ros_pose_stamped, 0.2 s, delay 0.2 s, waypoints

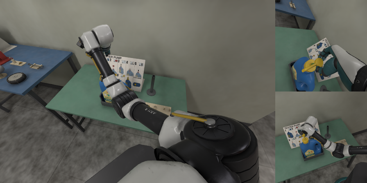R 643 -223 410, 0 0 -100, 99 -17 0, 26, tips 15 25 124, 24 68 125, 6 66 125, -10 43 56, -22 42 51. Base. Head -36 49. Camera 60 -49 804, 52 -39 -76, -59 -81 1
pose: {position: {x: 0.6431, y: -0.2229, z: 0.4100}, orientation: {x: -0.765, y: -0.645, z: 0.000, w: 0.003}}
gripper: {position: 0.0263}
thumb: {thumb_x: 0.0151, thumb_y: 0.0253, thumb_z: 0.1239}
index: {index_x: 0.0239, index_y: 0.0676, index_z: 0.1253}
middle: {middle_x: 0.0064, middle_y: 0.0657, middle_z: 0.1248}
ring: {ring_x: -0.0104, ring_y: 0.0425, ring_z: 0.0559}
little: {little_x: -0.0218, little_y: 0.0416, little_z: 0.0507}
base: {forward: 0.0000, left: 0.0000, turn_left: 0.000}
head: {pan: -0.634, tilt: 0.855}

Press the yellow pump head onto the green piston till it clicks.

pose: {position: {x: 0.6427, y: -0.2229, z: 0.4061}, orientation: {x: -0.765, y: -0.645, z: 0.000, w: 0.002}}
gripper: {position: 0.0124}
thumb: {thumb_x: 0.0180, thumb_y: 0.0521, thumb_z: 0.1150}
index: {index_x: 0.0220, index_y: 0.0543, index_z: 0.1217}
middle: {middle_x: 0.0060, middle_y: 0.0544, middle_z: 0.1204}
ring: {ring_x: -0.0106, ring_y: 0.0428, ring_z: 0.0557}
little: {little_x: -0.0213, little_y: 0.0414, little_z: 0.0509}
